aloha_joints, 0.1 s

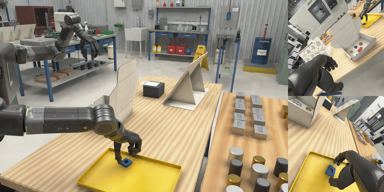R joints 76 76 -81 76 111 -52 -41, 503 -490 39, 0 0 -100, 85 52 0, 46, tips 15 16 125, 24 77 126, 6 78 125, -10 40 66, -21 39 59. L joints 80 45 -37 109 83 -99 14, 451 184 282, 0 0 -100, -75 66 0, 50, tips 14 -14 124, 21 -79 125, 4 -79 125, -12 -80 121, -27 -82 109. Torso joints 283. Base. Camera 347 -1157 538, 29 89 -36, 95 -31 1
[1.397, 0.784, -0.647, 1.897, 1.457, -1.724, 0.253, 0.52, 0.014, -0.014, 0.124, 0.021, -0.079, 0.125, 0.004, -0.079, 0.125, -0.012, -0.080, 0.121, -0.027, -0.082, 0.109, 1.331, 1.319, -1.413, 1.321, 1.941, -0.909, -0.715, 0.48, 0.015, 0.016, 0.125, 0.024, 0.077, 0.126, 0.006, 0.078, 0.125, -0.010, 0.040, 0.066, -0.021, 0.039, 0.059, 0.283, 0.000, 0.000, 0.000]

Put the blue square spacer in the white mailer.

[1.397, 0.784, -0.647, 1.898, 1.457, -1.724, 0.253, 0.52, 0.015, -0.014, 0.124, 0.021, -0.079, 0.125, 0.004, -0.079, 0.125, -0.012, -0.080, 0.121, -0.027, -0.082, 0.109, 1.289, 1.307, -1.416, 1.305, 1.958, -0.866, -0.745, 0.48, 0.015, 0.016, 0.125, 0.024, 0.077, 0.126, 0.006, 0.078, 0.125, -0.010, 0.041, 0.066, -0.021, 0.039, 0.059, 0.283, 0.000, 0.000, 0.000]
